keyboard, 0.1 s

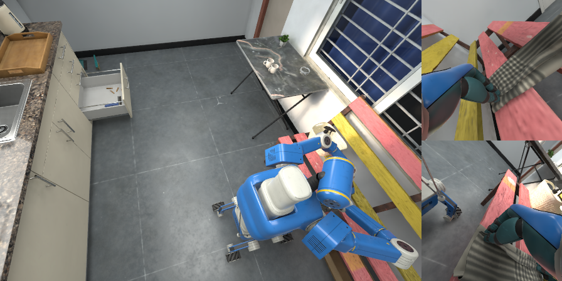R 878 1351 371, 1 100 -9, -15 10 98, 0, tips 14 40 126, 21 51 126, 4 51 126. L 1083 1350 427, 3 100 -8, -35 9 93, 0, tips 14 -38 126, 22 -48 125, 4 -50 126. Base. Camera 1683, 5 84 54, 100 -6 0

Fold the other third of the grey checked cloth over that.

R> a1 r1 w1 k4 L> r1 w2 k4 l1
